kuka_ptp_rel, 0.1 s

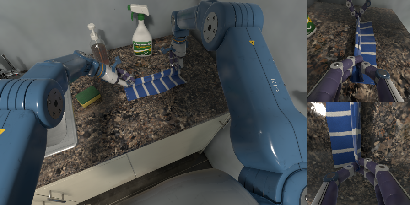R joints 113 15 53 -7 -61 -12, 669 -366 56, -3 0 -100, 100 3 -3, 0, tips 0 -9 145, 12 3 146, -12 2 147. L joints 102 -19 44 60 -59 -16, 660 -131 58, -4 -73 -68, -100 2 3, 0, tips 0 3 146, 12 1 145, -12 -6 148. Torso joints 790. Camera 147 -28 631, 52 -22 -82, -38 -92 1

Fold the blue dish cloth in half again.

R: PTP_REL {A1 -2.43, A2 -0.39, A3 -3.89, A4 0.70, A5 -1.51, A6 -0.21}
L: PTP_REL {A1 -0.49, A2 0.00, A3 -0.05, A4 0.59, A5 1.88, A6 0.61}
